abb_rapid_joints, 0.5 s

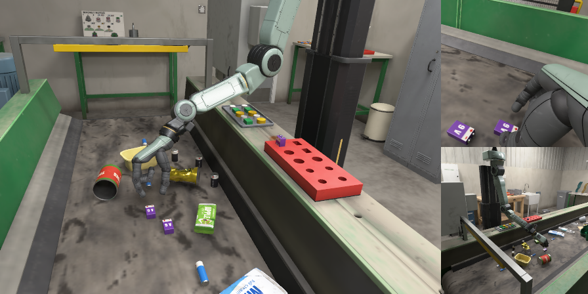R joints -14 10 62 30 -31 -1, 604 229 75, -1 46 -89, 100 7 2, 23, tips 19 27 149, 20 85 150, 8 52 89, -13 49 80. Torso joints 791. Base. Camera 681 1051 590, -30 -86 -41, -95 30 5
MoveAbsJ [-13.7,9.7,61.6,29.7,-30.7,-1.3], vmax, fine, tool0;
g_MoveTo 22.7;
Set_thumb [19.3,27.0,148.6];
Set_index [19.9,85.3,149.7];
Set_middle [8.3,52.4,89.1];
Set_ring [-13.2,48.6,79.8];
Set_torso [791.3];
Set_base [0.0,0.0,0.0];

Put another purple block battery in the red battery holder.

MoveAbsJ [-12.6,14.1,48.2,40.9,-23.3,-9.8], vmax, fine, tool0;
g_MoveTo 22.4;
Set_thumb [19.2,27.2,148.6];
Set_index [19.9,85.7,149.6];
Set_middle [7.4,52.1,88.5];
Set_ring [-13.2,48.6,79.9];
Set_base [0.3,0.0,0.0];
